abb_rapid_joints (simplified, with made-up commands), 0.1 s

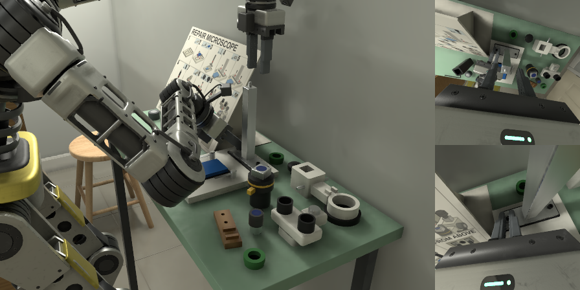R joints 38 21 -70 106 -1 -86 71, 480 -47 45, 72 -3 -70, -2 -100 2, 8. L joints 103 -13 -96 44 -75 93 -119, 505 -91 250, 0 0 -100, 8 -100 0, 40. Torso joints 405. Base. Camera 78 -847 484, 36 82 -44, 92 -40 -1
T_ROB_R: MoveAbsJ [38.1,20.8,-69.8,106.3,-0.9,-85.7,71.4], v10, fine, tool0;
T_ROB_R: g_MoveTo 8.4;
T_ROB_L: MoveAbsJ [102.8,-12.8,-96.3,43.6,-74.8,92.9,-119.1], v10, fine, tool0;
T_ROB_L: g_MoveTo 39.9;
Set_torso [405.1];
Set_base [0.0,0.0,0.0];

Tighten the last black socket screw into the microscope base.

T_ROB_R: MoveAbsJ [37.4,16.3,-68.8,103.0,-4.0,-91.9,75.5], v200, fine, tool0;
T_ROB_R: g_MoveTo 0.0;
Set_base [-0.2,0.0,0.0];
